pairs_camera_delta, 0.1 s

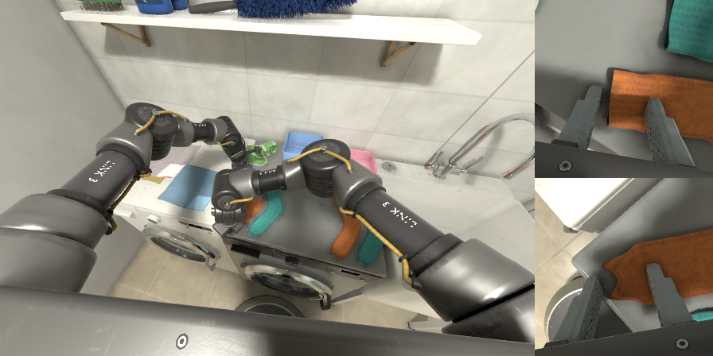R -136 182 672, -15 45 88, 66 -61 43, 44. L -78 5 821, 26 63 73, 18 71 -68, 42. Base. Head 5 50. Camera 947, 0 -64 -77

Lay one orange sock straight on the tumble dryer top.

R: position x=+1 y=+0 z=+2 rotation rx=+0.0 ry=+0.1 rz=+0.0 grip=-4 | L: position x=+1 y=+1 z=+0 rotation rx=-0.1 ry=+0.0 rz=+0.0 grip=-4 | base forward=+0 left=+0 turn_left=+0.0
